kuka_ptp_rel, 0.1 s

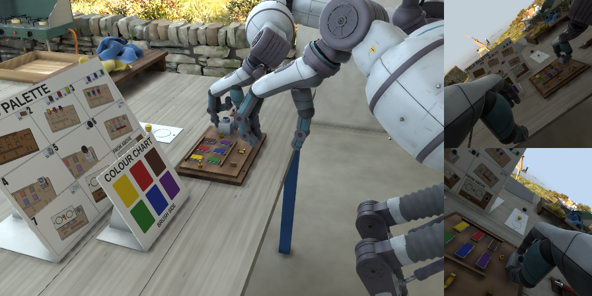R joints 134 20 -95 122 59 -94 106, 621 112 51, -1 0 -100, 100 -6 -1, 18, tips 22 31 153, 23 82 155, 9 56 79. L joints -24 69 96 142 94 -86 27, 421 443 192, -1 0 -100, -100 9 1, 59, tips 21 -18 153, 30 -98 155, 6 -98 155. Torso joints 272. Base. Camera 315 1128 540, 26 -84 -48, -95 -30 -1

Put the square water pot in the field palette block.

R: GRIP(3.1)
L: GRIP(59.5)
